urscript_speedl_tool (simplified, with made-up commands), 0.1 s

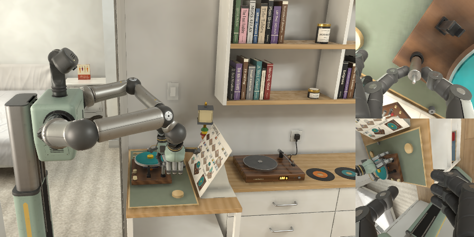R -1 619 1277, -1 79 61, 1 61 -79, 50, tips 0 -35 145, 23 33 147, 0 33 147, -23 33 146. L -63 850 1712, 3 100 -4, -62 5 79, 15, tips 0 18 145, 23 -78 145, 0 -15 146, -23 -77 145. Base. Camera 954, 1 32 95, 100 -2 0

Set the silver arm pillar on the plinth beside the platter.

right: speedl(in_tool([0.000, 0.000, 0.000, 0.00, 0.00, 0.00]), a=5)
right: rq_move(154)
right: set_thumb([0.000, 0.000, 0.000])
right: set_index([0.000, 0.000, 0.000])
right: set_middle([0.000, 0.000, 0.000])
right: set_ring([0.000, 0.000, 0.000])
left: speedl(in_tool([-0.003, 0.014, 0.009, 0.00, 0.00, 0.00]), a=5)
left: rq_move(255)
left: set_thumb([0.000, 0.000, 0.000])
left: set_index([0.000, 0.000, 0.000])
left: set_middle([0.000, 0.000, 0.000])
left: set_ring([0.000, 0.000, 0.000])
set_base([0.000, 0.000, 0.00])
